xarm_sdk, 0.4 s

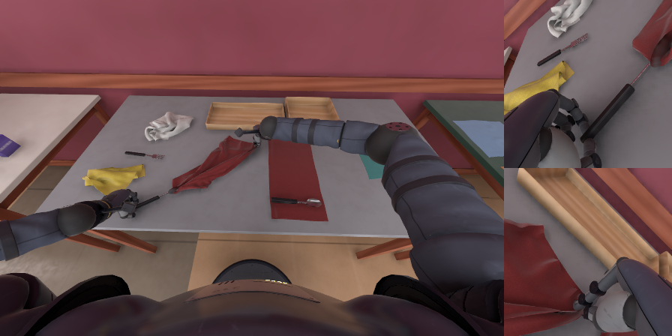R 651 -26 28, 3 2 -100, 99 15 3, 0, tips 11 46 123, 24 46 124, 6 65 124, -10 43 56, -22 42 51. L 360 425 -1, 0 0 -100, -97 -22 0, 0, tips 19 -35 106, 20 -55 108, 6 -45 63, -11 -43 56, -22 -42 51. Base. Head 0 54. Camera 123 0 585, 58 0 -81, 0 -100 0
right.set_servo_cartesian([651.1, -25.9, 28.2, 178.1, -0.7, 98.8])
right.set_gripper_position(0)
right.move_thumb(10.6, 46.3, 123.0)
right.move_index(24.5, 45.9, 124.2)
right.move_middle(6.2, 64.6, 124.1)
right.move_ring(-9.7, 43.3, 55.7)
right.move_little(-21.9, 41.7, 50.9)
left.set_servo_cartesian([359.5, 424.7, -0.6, -180.0, 0.2, -77.1])
left.set_gripper_position(0)
left.move_thumb(19.1, -35.0, 106.1)
left.move_index(19.7, -54.9, 107.9)
left.move_middle(6.3, -44.5, 62.7)
left.move_ring(-10.5, -42.5, 55.9)
left.move_little(-22.0, -41.8, 51.2)
base.move(0.0, 0.0, 0.0)
head.move(0.0, 54.4)

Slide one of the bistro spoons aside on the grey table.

right.set_servo_cartesian([651.3, -26.7, 28.1, 178.1, -0.7, 98.8])
right.move_thumb(16.5, 53.5, 120.7)
right.move_index(22.2, 42.6, 123.2)
right.move_middle(6.6, 63.8, 123.4)
right.move_ring(-10.2, 43.0, 55.6)
right.move_little(-21.5, 41.7, 50.9)
left.set_servo_cartesian([349.0, 461.0, -3.0, -179.6, 0.1, -82.7])
left.set_gripper_position(1)
left.move_thumb(18.2, -40.2, 104.0)
left.move_index(20.4, -48.6, 104.5)
left.move_middle(6.3, -44.6, 62.6)
left.move_ring(-10.8, -42.8, 55.5)
left.move_little(-21.2, -40.9, 52.0)
base.move(0.1, 0.0, 0.0)
